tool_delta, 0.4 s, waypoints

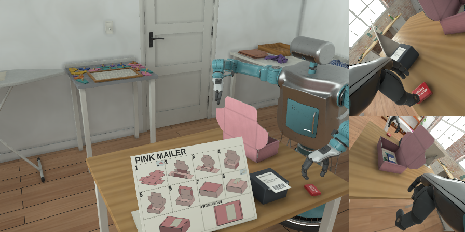R 263 661 1692, 0 100 0, -16 0 -99, 38, tips 16 10 114, 15 82 114, 6 44 74. L 570 720 1056, 0 100 0, 98 0 18, 58, tips 15 -10 124, 21 -83 125, 4 -83 125. Base. Camera 801, 1 41 91, 100 -1 0

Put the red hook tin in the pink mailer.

R500500500500500500501t500500500i500500500m500500500 L494508566500499507500t500500500i500499500m500500500 B500500500
